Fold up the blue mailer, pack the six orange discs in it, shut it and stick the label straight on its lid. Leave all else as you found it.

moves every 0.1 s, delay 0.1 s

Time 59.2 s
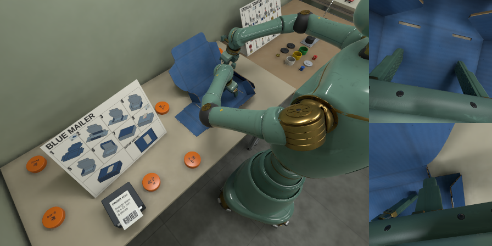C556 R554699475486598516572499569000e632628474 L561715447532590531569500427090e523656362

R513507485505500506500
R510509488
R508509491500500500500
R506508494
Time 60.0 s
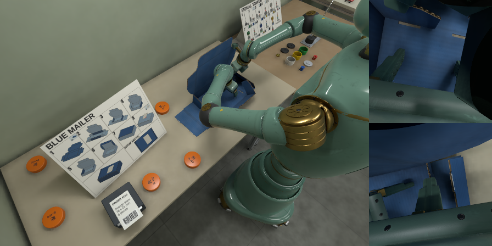C556 R561702467475594525572501569000e641631476 L561715447532590531569500427071e523656362

L480458481493500507500
L480458477493500507500
L478466472492500508500
L476476466492500508500
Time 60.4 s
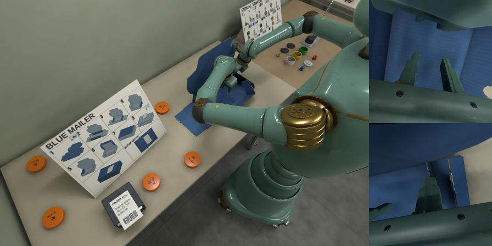C556 R562702467475594524572501569000e641631477 L554701439523595523569501428036e514646360

L475482460492500507500
L474487456492500507500
L474490454492500507500
L475494454491500507500
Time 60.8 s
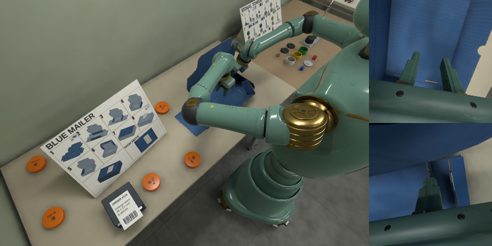C556 R562702467475594524572501569000e641631477 L544693423512598513569501428036e506637351

L477499455491500508500
L480504458492500507500
L488504473495500504500
L495502489
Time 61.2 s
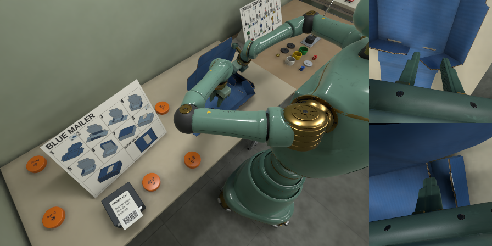C556 R562702467475594525572501569000e641631477 L534693403501600501569501428036e500631338

hold
hold
hold
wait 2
L500500501
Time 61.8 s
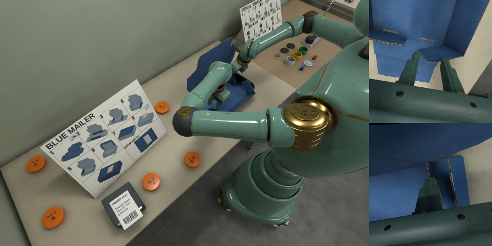C556 R562702467475594524572501569000e641631477 L533693402500600500569500428036e500631338

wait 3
L499505499
L497509499
L493510505500500501500
L489509513
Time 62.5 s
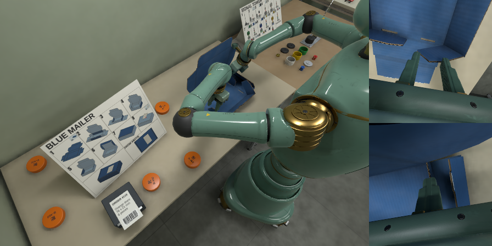C556 R562702467475594524572501569000e641631477 L533695402500600500569500428036e500632337

L487511516
L487513516
L488515515500500500500
L490516513
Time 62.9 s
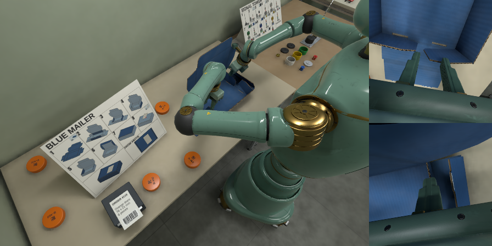C556 R562702467475594524572501569000e641631477 L527699408499600500569500428036e502635342

L493516509
R500503501499500499500 L497515505
R502492498493500499500 L499511501
R504480496487499499500 L499511501
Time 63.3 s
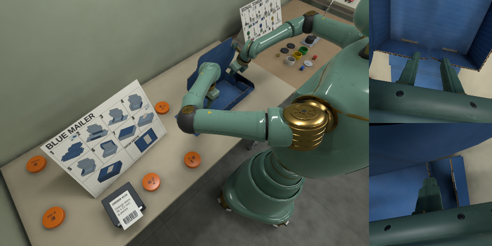C556 R562702466475594524572501570000e641631477 L524702412500600500569500428036e503637344

R508475498484498499500
R514479499483498499540
R521484501483498499540
R526488502483498500540
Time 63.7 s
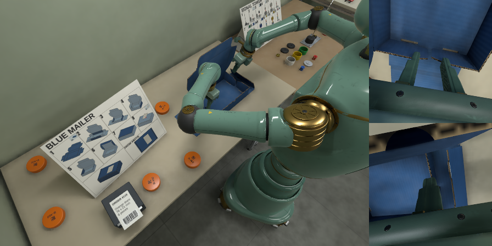C556 R566694464476597504571515569006e648626479 L524702412500600500569500428037e503637344

R525496503484498501540
R522504504484498503540
R516513504485499505534
R509518505487499507500
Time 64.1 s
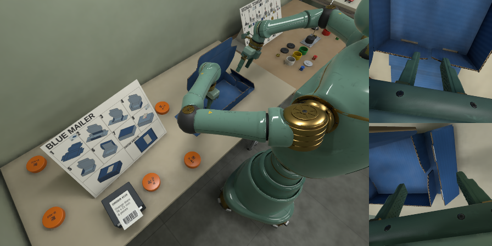C556 R577692465473594478567535565101e665629481 L524702412500600500569500428037e503637344

R504514503
R501506502498500502500
hold
hold
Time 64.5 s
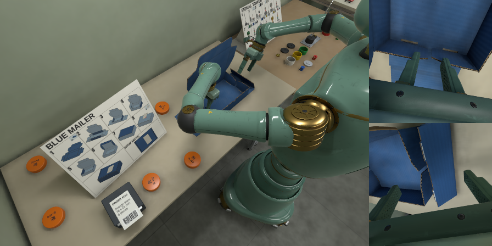C556 R579696466468590470565544562110e668632480 L524702412500600500569500428037e503637344

hold
hold
R498501501
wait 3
R494515498498500501500
R490528495
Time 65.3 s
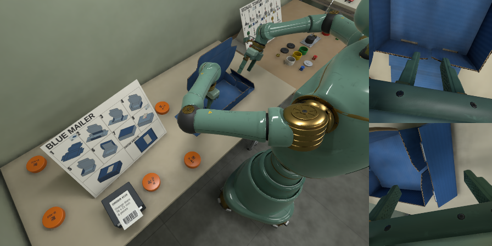C556 R579697466468590470565544562110e668632480 L524702412500600500569500428036e503637344

R489533492498500501500
R489528491
R490518491499501501500
R491507492
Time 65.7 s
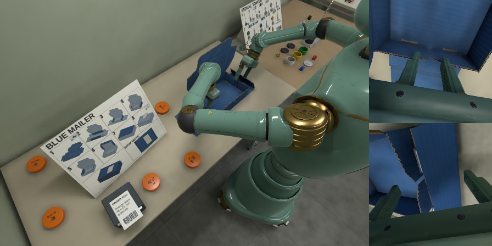C556 R575708462467588467564547561110e663639478 L524702412500600500569500428036e503637344

R493497494
R493490493
R491485492
R490483491499499501486
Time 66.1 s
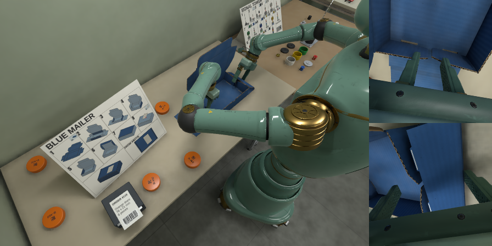C556 R574708461467589468565546561110e661639478 L524702412499600500569500428036e503637344

R489483489497499503500
R489484488496500504469
R490488490496500504500
R492493493497500503486
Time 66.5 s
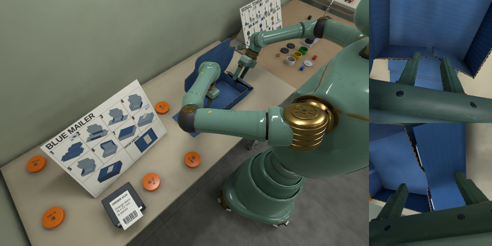C556 R570702457465587466563549560078e660637478 L524703412500600500569500428036e503637344

R493499494
R493503495e494500500
R495504497
hold
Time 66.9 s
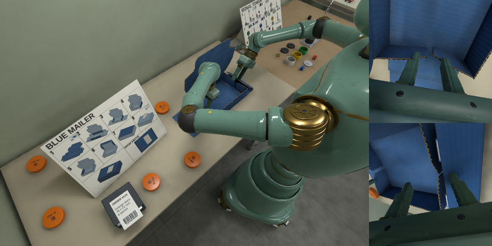C556 R567701454463586464562552559064e658638478 L524703412500600500569500428036e503637344

hold
R500500500
hold
R500500501501500499500
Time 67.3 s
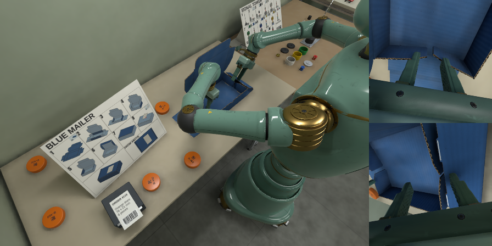C556 R567701454462586464562552559064e658638478 L524703412500600500569500428036e503637344

R501498505508501498500 L499512498
R502496508515501497500 L499513498
R503494509518501496500
R504493509519501496500
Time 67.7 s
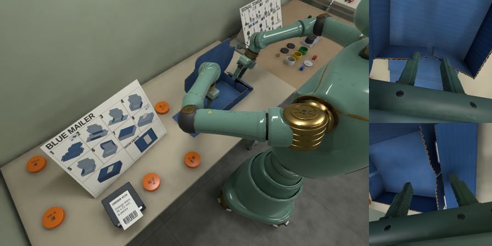C556 R568700456465591477564541565064e658635479 L524703412500600500569500428036e503637344

R504493510519502496500
R504493510519502495500
R505493510519501495500
R505492510520501495500
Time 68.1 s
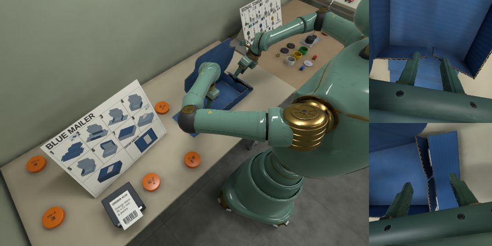C556 R570696460470595504567518572064e654629480 L524703412500600500569500428036e503637344

R504492510519501496500
R503493510519501496476
R502496508519502495500
R500499506519502495500
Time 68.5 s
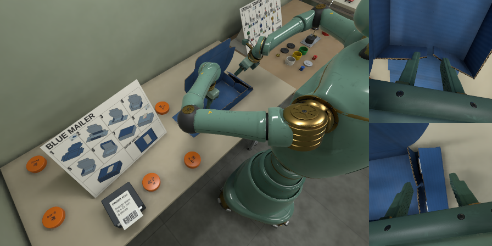C556 R573693465477591535569490572040e646624479 L524703412500600500569500428036e503637344

R498503504519501495500
R496505502518501496500
R496504501512501497500
R498502500
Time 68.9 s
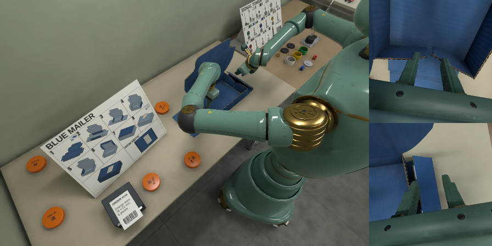C556 R572694466481582555569471566040e638625477 L524703412500600500569500428036e503637344

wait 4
R499501500
hold
R500501500
hold
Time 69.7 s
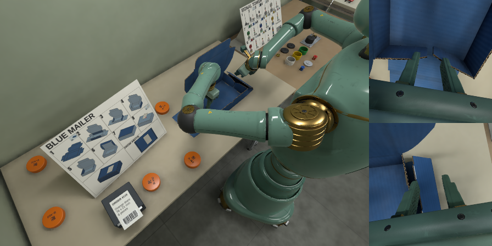C556 R572694466482581556569470565040e635625476 L524703412500600500569500428036e503637344

hold
hold
R499512497495500505500
R500523493490500511500
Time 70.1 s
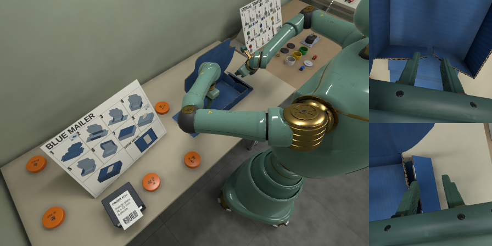C556 R572694465482581556569471566040e635625476 L524703412500600500569500428036e503637344

R501528495490500510500
R500527498493500507500
R500518501
R502506502
